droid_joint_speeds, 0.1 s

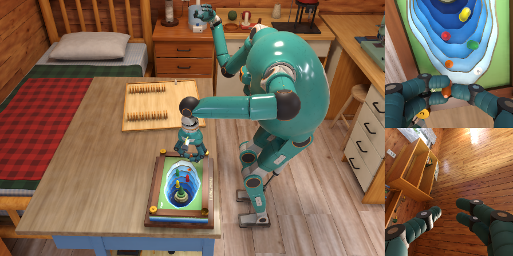R joints 44 23 67 114 -56 84 96, 381 -382 1188, 40 73 56, -88 12 47, 20, tips 0 -20 145, 12 18 147, -12 18 147. L joints 66 112 -51 106 -73 78 1, 403 486 924, -1 0 -100, 96 -27 -1, 1, tips 0 10 129, 12 -7 130, -12 -7 130. Torso joints 416. Base. Camera 375 1360 1765, 2 -78 -62, -100 -3 0

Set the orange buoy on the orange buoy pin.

[0.00, 0.00, 0.00, 0.00, 0.00, 0.00, 0.00, 0.84, 0.000, 0.000, 0.000, 0.000, 0.000, 0.000, 0.000, 0.000, 0.000, -0.03, -0.02, -0.03, -0.05, -0.02, -0.04, -0.05, 1.00, 0.000, 0.000, 0.000, 0.000, 0.000, 0.000, 0.000, 0.000, 0.000, 0.000, 0.000, 0.000, 0.00]
